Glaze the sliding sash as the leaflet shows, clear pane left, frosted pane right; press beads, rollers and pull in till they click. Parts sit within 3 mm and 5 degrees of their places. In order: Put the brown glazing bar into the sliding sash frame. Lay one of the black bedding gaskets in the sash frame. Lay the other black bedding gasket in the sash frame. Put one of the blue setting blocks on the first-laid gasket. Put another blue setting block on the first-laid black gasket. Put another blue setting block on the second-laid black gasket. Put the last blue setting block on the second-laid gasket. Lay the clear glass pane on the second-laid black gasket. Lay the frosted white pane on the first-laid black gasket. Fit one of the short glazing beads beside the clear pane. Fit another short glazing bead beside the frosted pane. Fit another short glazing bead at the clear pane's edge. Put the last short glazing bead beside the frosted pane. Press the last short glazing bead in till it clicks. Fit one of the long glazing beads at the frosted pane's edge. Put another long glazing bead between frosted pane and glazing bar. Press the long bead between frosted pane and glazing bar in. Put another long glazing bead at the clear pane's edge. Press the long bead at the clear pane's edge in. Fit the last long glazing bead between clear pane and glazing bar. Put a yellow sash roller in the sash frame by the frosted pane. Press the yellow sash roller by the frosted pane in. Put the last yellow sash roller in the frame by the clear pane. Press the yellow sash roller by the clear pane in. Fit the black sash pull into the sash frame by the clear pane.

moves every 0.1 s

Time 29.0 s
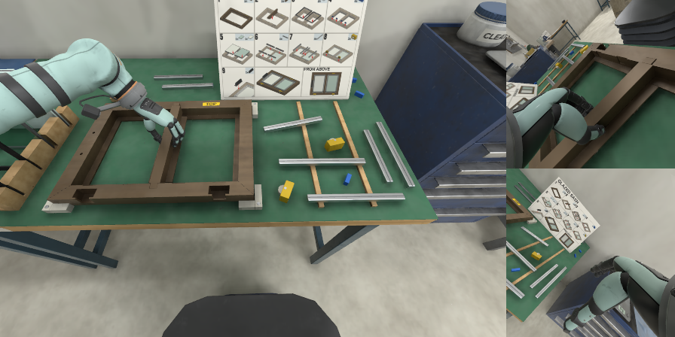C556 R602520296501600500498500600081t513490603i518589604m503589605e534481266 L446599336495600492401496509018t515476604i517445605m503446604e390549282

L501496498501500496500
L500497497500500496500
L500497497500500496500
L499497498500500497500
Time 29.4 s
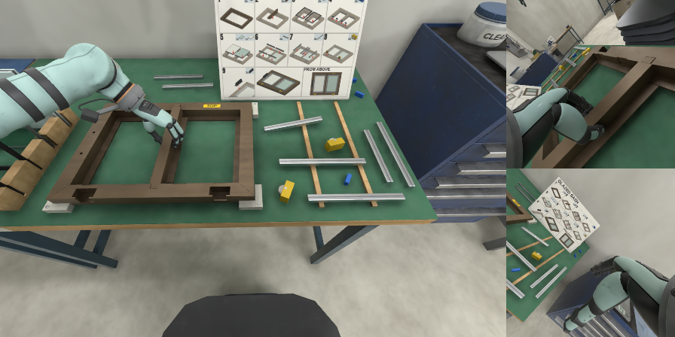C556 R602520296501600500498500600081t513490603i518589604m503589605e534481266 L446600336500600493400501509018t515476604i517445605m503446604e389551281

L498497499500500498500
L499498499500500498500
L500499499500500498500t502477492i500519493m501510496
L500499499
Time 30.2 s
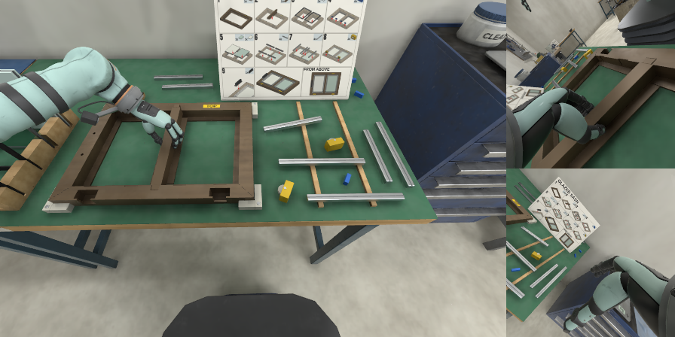C556 R602521296501600500498500600081t513490603i518589604m503589605e534481266 L446600336504600493401505509018t515476604i519445606m504446605e389552280

L500486498
L500485498
L500488498
hold
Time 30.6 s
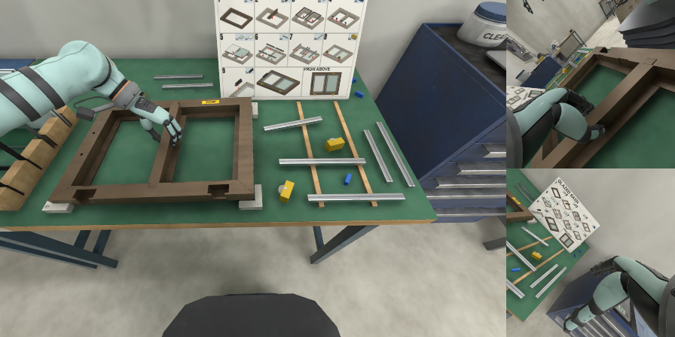C556 R602520296501600500498500600081t513490603i518589604m503589605e534481266 L446598336504600493401505509018t515477604i519446606m504446605e389551280

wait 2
L500495499
L500497499500500501500
L501498499500500502500
L501498499500500502500
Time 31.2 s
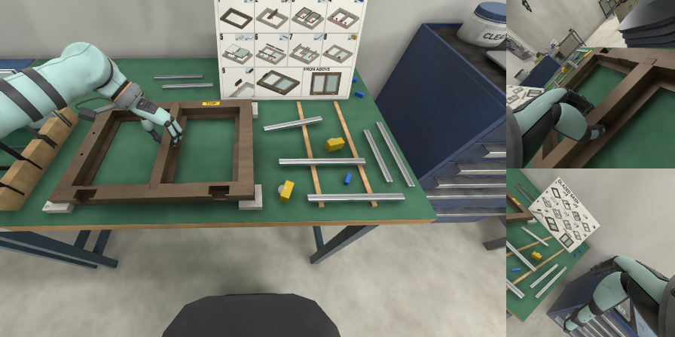C556 R602521296501600500498500600081t513490603i518589604m503589605e534481266 L446599336503600492400504509018t516477604i519446606m505446605e389552281

L501497498500500502500
L501497498
L500496498501500501500
L500491498e502495502
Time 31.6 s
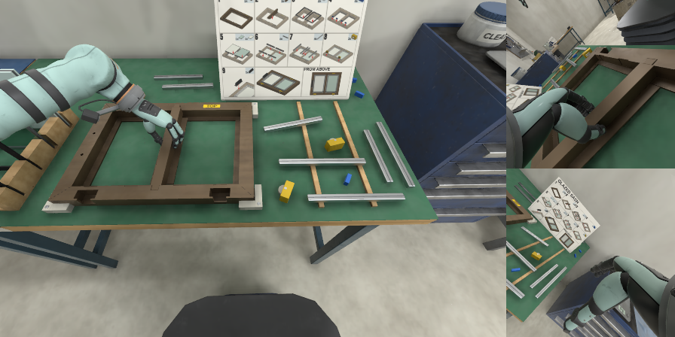C556 R602521296501600500498500600081t513490603i518589604m503589605e534481266 L446600336501600493400502509018t516477604i519446606m505446605e389552281

Lt502476491i498519492m500510495e503495503
hold
hold
L500496499
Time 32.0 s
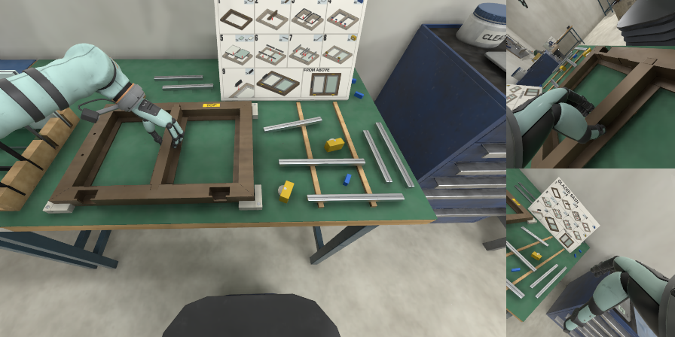C556 R602521296501600500498500600081t513490603i518589604m503589605e534482266 L446599336501600493400502509018t516477604i519446605m505446605e389551281

L500500498t501482494i498515495m499507497
L500500498t500494499i499505499m500503499
L500498498t500501500i500499500m500499500
Lt500501500i501499500m501499500
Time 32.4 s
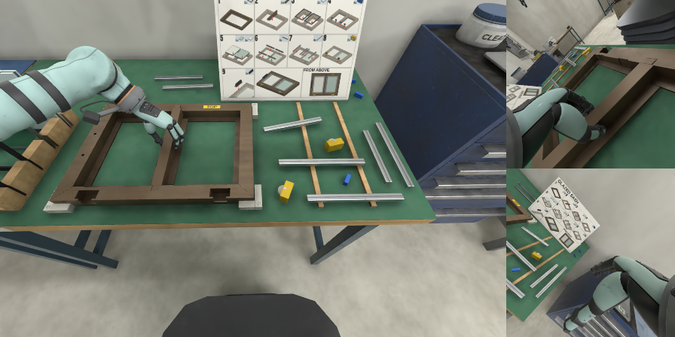C556 R602521296501600500498500600081t513490603i518589604m503589605e534482266 L446601337501600493400502509019t516478605i518445606m504446605e389552281

L500498500t500502500i501498500m500498500
L500496506502497500500t500502500i500498500m500498500
L499494513505493500500t500505500i500495500m500494500
L499493519505493499500t499509500i499491500m500490500
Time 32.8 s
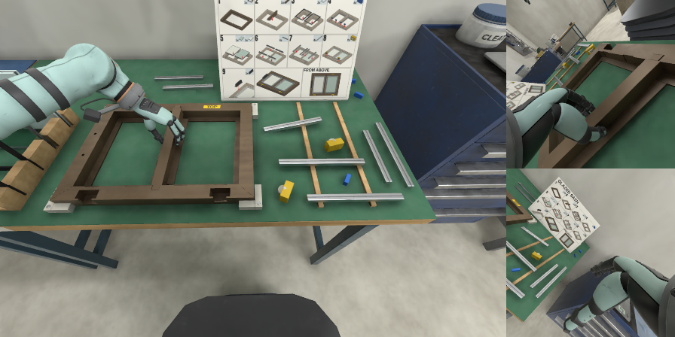C556 R602521296501600500498500600081t513490603i518589604m503589605e534482267 L446600339501600495400502506024t515480605i519442606m505443605e390552282

L500494522504495499500t498507500m499492500
L500495523503497500500i499495499
L500495524
L500495525t499501500
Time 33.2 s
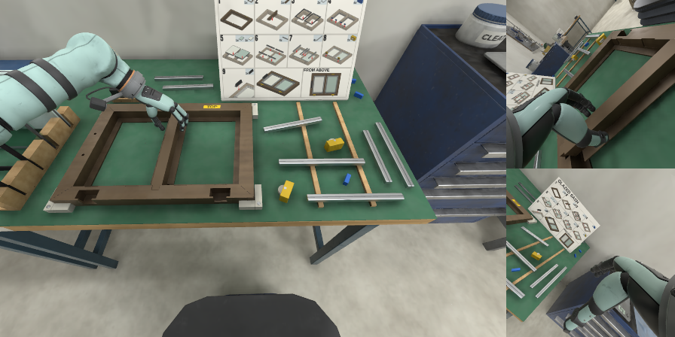C556 R602521296501600500498500600081t513490603i518589604m503589605e534482267 L445598351502600500400502499040t514487605i518434605m504434605e396552287

L500497524
L501498520
L502498514e523506512
L501498506
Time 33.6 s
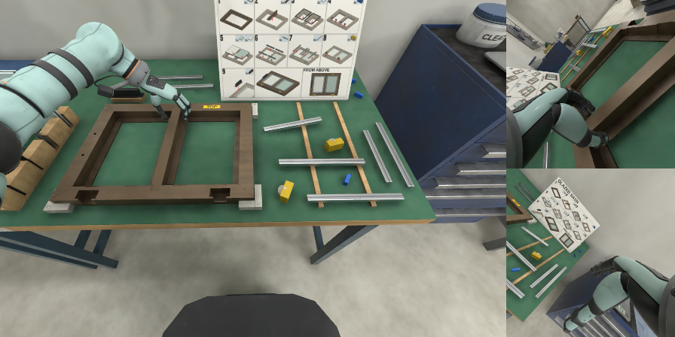C556 R602521296501600500498500600081t513490603i518589604m503589605e534482266 L445598360503600500400503499041t513488605i518434605m504434605e406554293

hold
L500498499
hold
hold
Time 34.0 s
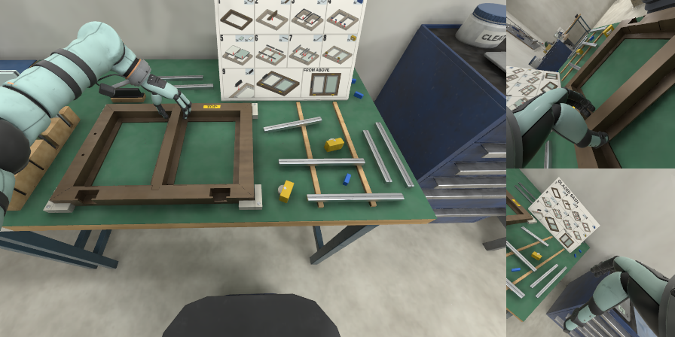C556 R602521296501600500498500600081t513490603i518589604m503589605e534482267 L445598361502600501400502499041t513488605i518434605m504434605e407554293

L500502498501500501500
L500505498502499501500t499497499i500502500m500503500
Lt499491499i500508500m500508500
L500499498499500500500t500488500i500512500m500512500
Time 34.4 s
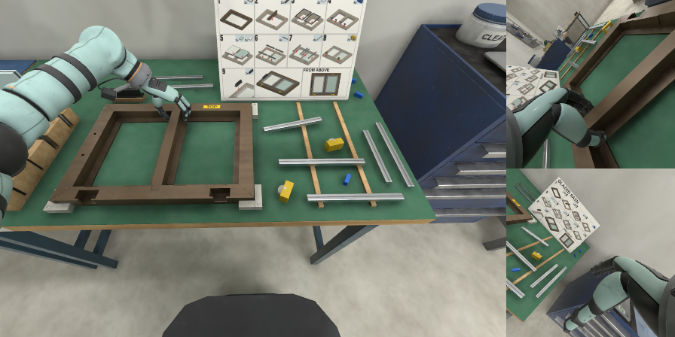C556 R602521296501600500498500600081t513490603i518589604m503589605e534482267 L445600361501600502400501498036t513485604i518436605m504437605e406555293

L500498498t500489500i500511500m500512500
Lt500490500i500511500m500511500
Lt500499499i499501499m500502499
Lt502485494i499510496m500505496
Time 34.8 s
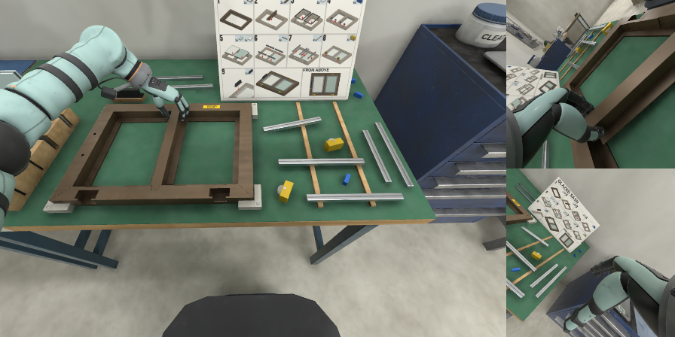C556 R602521296501600500498500600081t513490603i518589604m503589605e534482267 L445599361501600501400501499020t513478605i518445606m504445607e406555293

L498501499t504470487i499518492m500510494
L497502499t505465482i499523490m500513494
L497501499t504467483
L497501499t504467483i498525489m501516494
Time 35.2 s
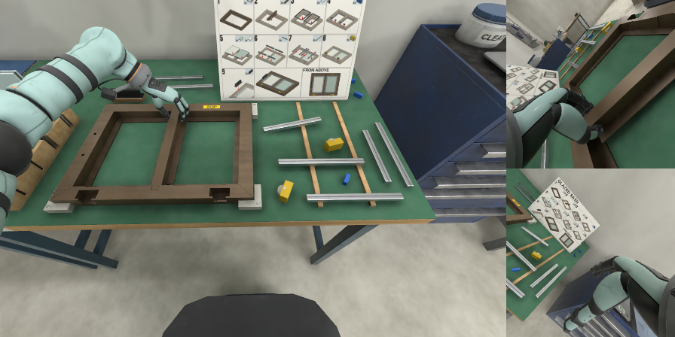C556 R602521296501600500498500600081t513490603i518589604m503589605e534482267 L445600361502600501400502498017t513474603i519445605m503444605e407555293

hold
L497501499
hold
L497500499
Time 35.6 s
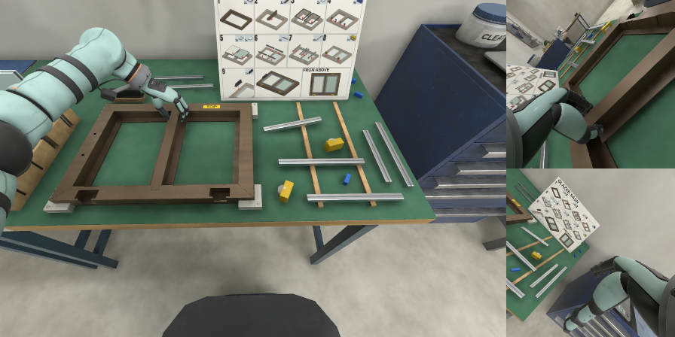C556 R602521296501600500498500600081t513490603i518589604m503589605e534482267 L444600361501600501400502499017t513474603i518444605m504444606e407555293

hold
hold
hold
L499500499t503469485i498524490m500515493
L500500499t503472487i499522491m500514494
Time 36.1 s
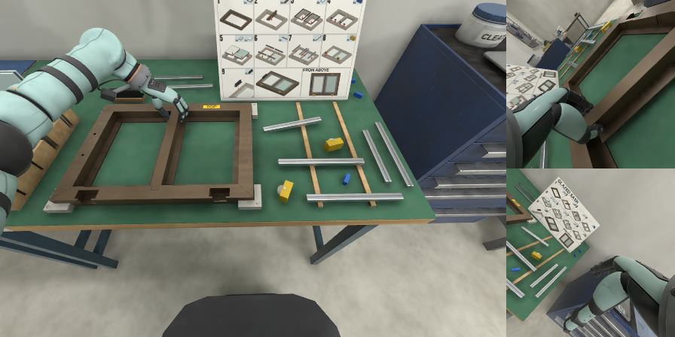C556 R602521296501600500498500600081t513490603i518589604m503589605e534482267 L444601361501600501400501498017t514474603i520445605m505444606e407556293

L500501499t502473488i497521492
L499502498t501474489i493519493m499512495
L499502498t501475490
L499503498t501481493i496515495m499509496
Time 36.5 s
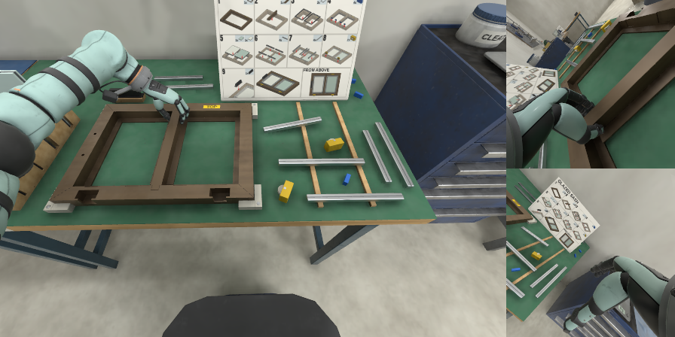C556 R602521296501600500498500600081t513490603i518589604m503589605e534482267 L444602361501600501400501498018t514475604i521445605m504444606e407556293

Lt501493498i500505499m500503499
L499501499t501500500i501500500m501500500
Lt501501500i502499500m501499500
Lt501502500i502499500m501498500
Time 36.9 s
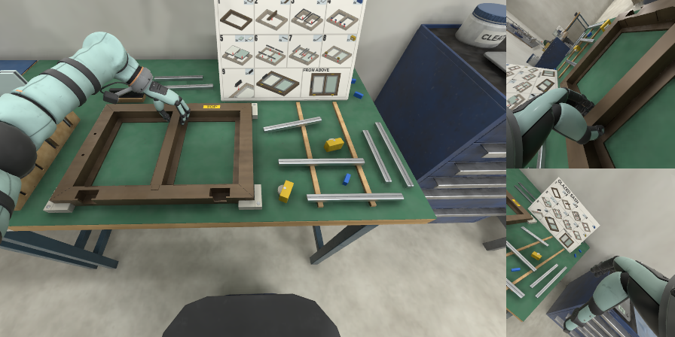C556 R602521296501600500498500600081t513490603i518589604m503589605e534482267 L444603361501600501400501498021t514477604i521443606m504442606e407557293

Lt500502500i501498500m501498500
Lt500507500i500495500m500495500
Lt499509500i498491499m499492499
Li496493499m499494499
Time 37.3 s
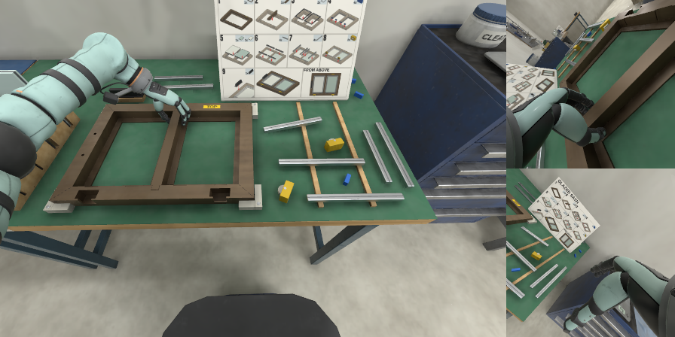C556 R602521296501600500498500600081t513490603i518589604m503589605e534482266 L444603361501600501400501498032t514482604i522438605m505437606e407557293

Li497498500m499498500
Li498501500
Li499501500
L501497499t499500501
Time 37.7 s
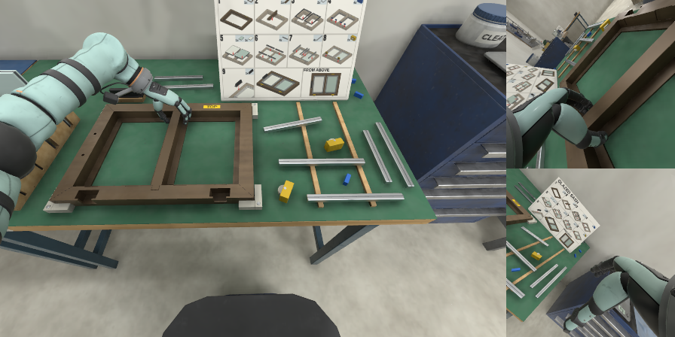C556 R602521296501600500498500600081t513490603i518589604m503589605e534482267 L444603361501600501400501498038t513486604i519435605m504435606e407557293

L501491499
L501484498
L501482498
L500485498
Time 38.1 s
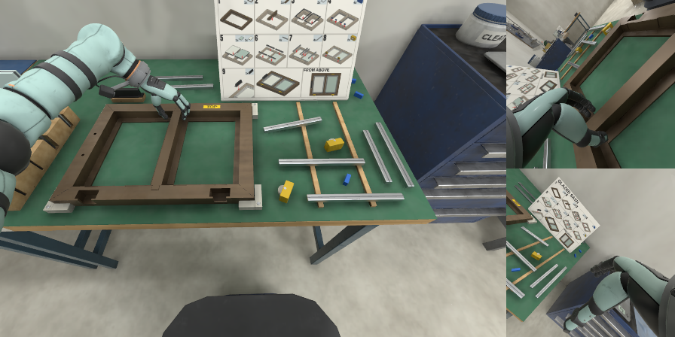C556 R602521296501600500498500600081t513490603i518589604m503589605e534482266 L445598361501600501400501498038t513486605i518435605m504435606e407554293

L500491498
hold
hold
hold
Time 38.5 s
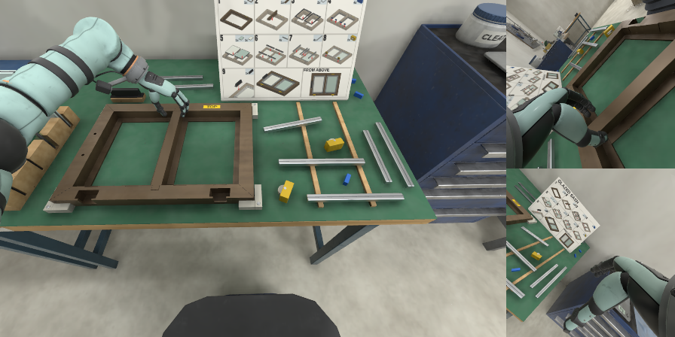C556 R602521296501600500498500600081t513490603i518589604m503589605e534482267 L444596361501600501400501499038t513486605i518435605m504435606e407553293

L501487499
L500475499500499500500
L499463498500494500500
L498454497500489500500
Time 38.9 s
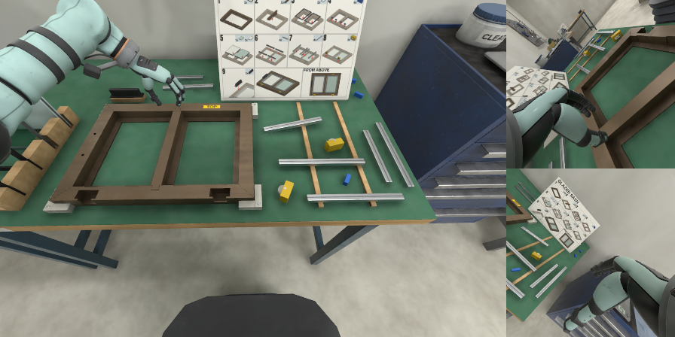C556 R602521296501600500498500600081t513490603i518589604m503589605e534482266 L444584361501600501400501492038t513486605i518435605m504435606e405549293

L498450497500486500500
L498452497500484500500
L496456495500482499500
L492460493500482499500t500497500i499502501m500503500
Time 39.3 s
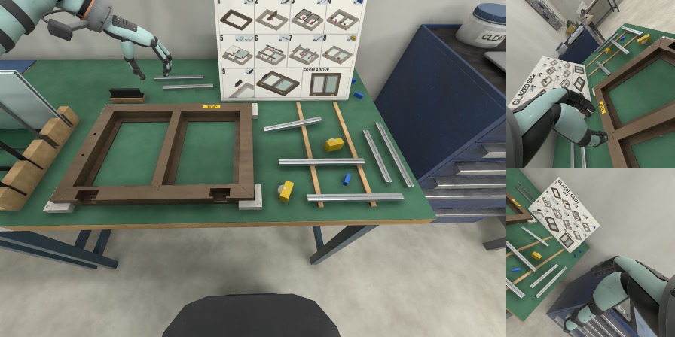C556 R602521296501600500498500600081t513490603i518589604m503589605e534482267 L442564360501600502406501467038t513486605i518435605m504435606e399539289

L485466488500483500500t500495500i499504501m500506500
L478473483500483500500i500505500
L469481479500483499500t500498499i500502499m500501499
L461487476499484499500t501492498i500506499m500503499
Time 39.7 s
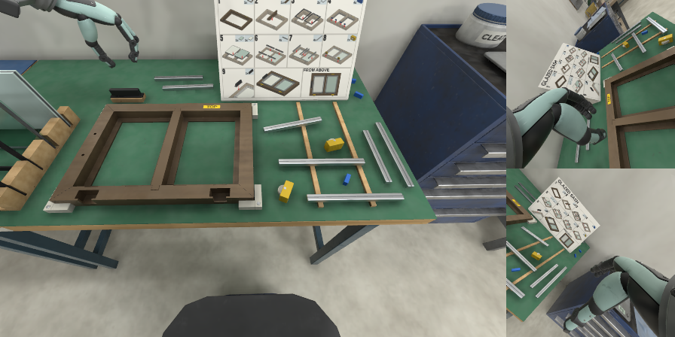C556 R602521296501600500498500600081t513490603i518589604m503589605e534482267 L431554353501600502418502443029t513481604i518439605m504440605e388532278

L458492475499486500500t500498500i500502500m500501500
L457495474499486500500t500495499i500503499m500503499
L457496472500486500500t501488497i500508498m500505499
L458496471500487500500t500502500i500499500m500499500
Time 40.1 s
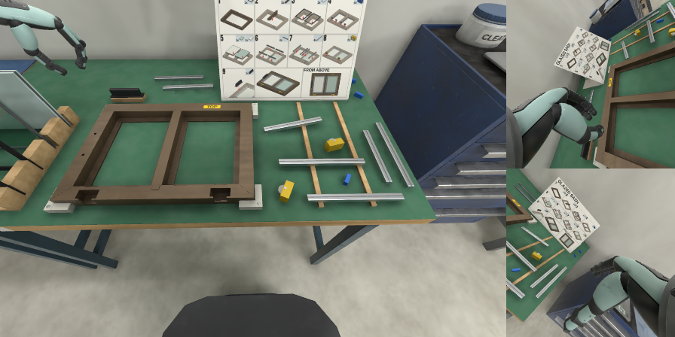C556 R602521296501600500498500600081t513490603i518589604m503589605e534482267 L412552342501600503432502427015t514473603i518446604m504444604e376530261

L459497473499487500500
L458499475499487500500t499508502
L457501476499487500500i500498501
L456500476499487501500
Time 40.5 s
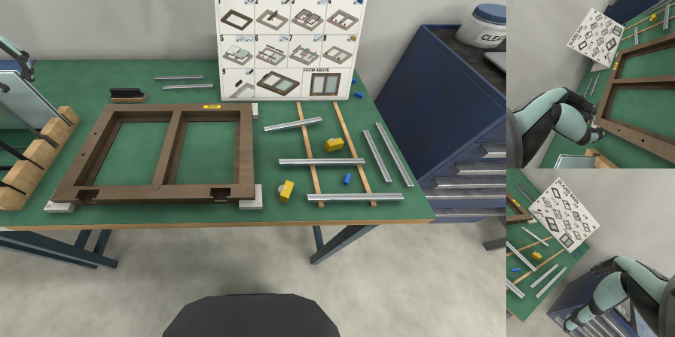C556 R602521296501600500498500600081t513490603i518589604m503589605e534482267 L395553332501600502446502416025t513480604i518441605m504441605e370526244

L457499474500487501500
L458498473500487500500
L457498473500487500500
L455499474499487501500
